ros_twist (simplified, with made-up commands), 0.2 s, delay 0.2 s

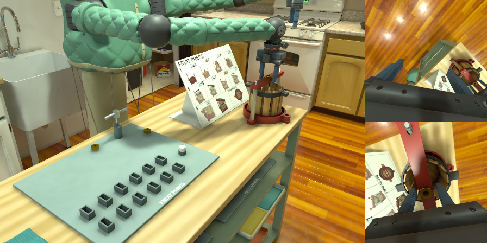R 871 131 180, 0 0 -100, 100 -1 0, 50. L 810 492 363, 0 0 -100, 51 -86 0, 110. Base. Camera 1396 -1097 615, -57 69 -45, 77 63 0

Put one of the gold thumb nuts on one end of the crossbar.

right_twist: {linear: {x: -0.015, y: -0.028, z: 0.228}, angular: {x: 0.00, y: 0.00, z: 0.00}}
right_gripper: {position: 0.050}
left_twist: {linear: {x: 0.000, y: 0.000, z: 0.000}, angular: {x: 0.00, y: 0.00, z: 0.00}}
left_gripper: {position: 0.110}
cmd_vel: {linear: {x: 0.000, y: 0.000}, angular: {z: 0.00}}
